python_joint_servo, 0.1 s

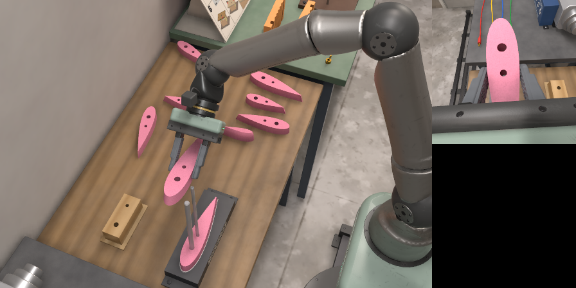R joints 32 25 32 105 46 66 62, 520 132 1081, -3 81 -58, 100 4 1, 42. Torso joints 507. Base. Camera 221 639 1985, 24 -53 -81, -92 -38 -2
arm.servo_j([0.551, 0.435, 0.566, 1.826, 0.803, 1.160, 1.088])
arm.gripper.move(0.042)
torso.move(0.507)
base.move(0.000, 0.000, 0.000)

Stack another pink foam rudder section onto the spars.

arm.servo_j([0.557, 0.422, 0.576, 1.870, 0.815, 1.159, 1.052])
arm.gripper.move(0.032)
